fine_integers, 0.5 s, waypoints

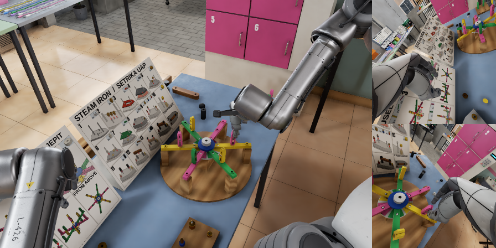R 552 7 161, 3 -3 -100, 87 -49 4, 11, tips 15 31 134, 17 69 135, 7 49 72, -11 44 64. L 484 533 244, 0 0 -100, -92 40 0, 32, tips 15 -27 134, 25 -75 135, 7 -75 135, -11 -44 71. Base. Camera -8 464 804, 68 -34 -66, -46 -89 -2
55211,698,16060,26808,15590,223,1127,1542,3138,13397,1678,6889,13543,685,4879,7168,-1080,4437,6427,48366,53262,24397,-17198,26273,-29,3223,1461,-2654,13417,2535,-7478,13508,675,-7515,13540,-1080,-4357,7137,0,0,0

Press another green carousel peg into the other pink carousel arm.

57216,-1692,19845,26801,15643,257,943,1542,3238,13397,1645,6908,13555,687,4716,8011,-1081,4320,7171,48346,53256,24391,-17254,26285,-64,3306,1439,-2577,13417,2534,-7399,13507,672,-7558,13539,-1078,-4358,7146,-59,-54,3
